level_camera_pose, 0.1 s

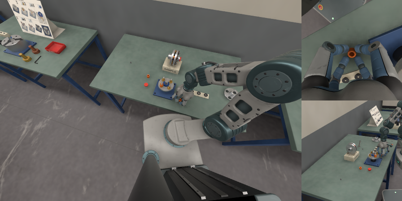R 215 658 312, 0 100 0, -4 0 100, 28, tips 0 -23 158, 24 0 158, 0 24 158, -24 0 158. Base. Camera 684, 0 91 42, 100 0 0
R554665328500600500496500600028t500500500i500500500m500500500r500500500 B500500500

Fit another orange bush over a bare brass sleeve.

R554665328500600500496500600017t500506500i495500500m500494500r506500500
